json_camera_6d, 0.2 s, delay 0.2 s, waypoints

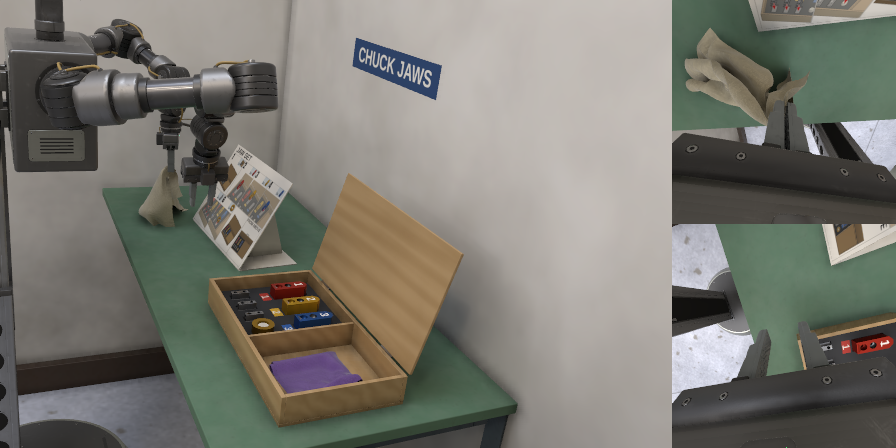R -349 -61 1784, -20 80 57, 91 -6 40, 35. L -531 -180 2215, -8 95 31, 19 32 -93, 2. Base. Camera 880, 12 -93 -35
{"right": {"position": [-0.349, -0.061, 1.784], "rotation": [-0.353, -0.603, 0.715, 0.914, -0.059, 0.402], "gripper": 0.035}, "left": {"position": [-0.531, -0.180, 2.215], "rotation": [0.980, 0.013, 0.200, 0.186, 0.322, -0.928], "gripper": 0.002}, "base": [0.000, 0.000, 0.000]}

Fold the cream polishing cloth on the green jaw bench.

{"right": {"position": [-0.360, -0.060, 1.805], "rotation": [-0.288, -0.736, 0.613, 0.928, -0.056, 0.369], "gripper": 0.035}, "left": {"position": [-0.519, -0.180, 2.162], "rotation": [0.997, 0.038, 0.074, 0.060, 0.281, -0.958], "gripper": 0.003}, "base": [0.000, 0.000, 0.001]}
